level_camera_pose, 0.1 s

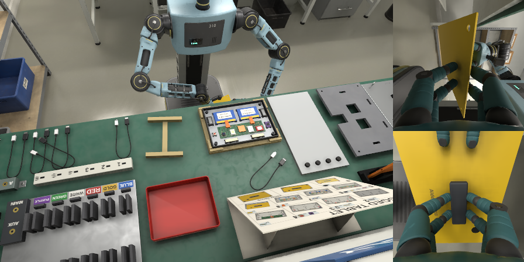R 147 1151 817, 38 92 8, 25 -2 -97, 23, tips 19 -19 130, 19 20 131, -19 20 130, -19 -19 130. L 243 1130 842, -98 0 -20, 0 -100 0, 3, tips 18 10 131, 19 -9 129, -19 -9 130, -19 10 131. Base. Camera 1631, 4 86 51, 100 -5 0
R537788454538592508525498403023t500500500i500500500m500500500r500500500 L561782461402500480500400500003t500500500i500500500m500500500r500500500 B500500500

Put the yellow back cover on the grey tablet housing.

R537788454538592508525498403008t500530484i500455469m500457471r500542470 L561782461402500480500400500050t500524499i500474501m500475501r500524499
